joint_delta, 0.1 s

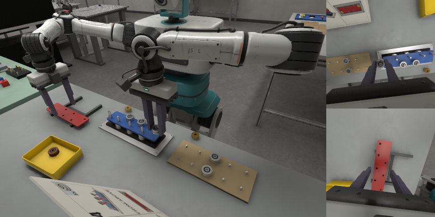R joints 116 59 -109 104 -77 90 -46, 445 -308 56, 0 -1 -100, -100 2 0, 72. L joints 114 35 -97 108 111 -91 -108, 399 125 98, -1 1 -100, -1 -100 -1, 31. Torso joints 266. Base. Camera 741 391 492, -66 -46 -60, -54 84 -5

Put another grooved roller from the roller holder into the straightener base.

R499501500501499498500500 L495411507461507520547469 T501 B500500500
